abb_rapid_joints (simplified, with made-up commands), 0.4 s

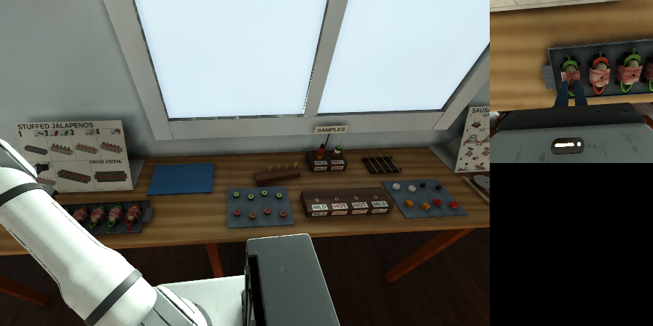R joints 40 56 70 0 54 52, 576 -436 889, 0 0 -100, -100 3 0, 11. Torso joints 539. Base. Head -96 45. Camera -85 69 1573, -7 -70 -71, -99 10 0
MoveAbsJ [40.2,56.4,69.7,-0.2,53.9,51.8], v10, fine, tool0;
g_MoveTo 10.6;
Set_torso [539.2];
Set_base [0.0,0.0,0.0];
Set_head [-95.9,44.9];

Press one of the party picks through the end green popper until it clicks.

MoveAbsJ [40.2,56.4,69.6,-0.1,53.9,51.8], v10, fine, tool0;
g_MoveTo 25.6;
Set_base [-0.2,0.0,0.0];
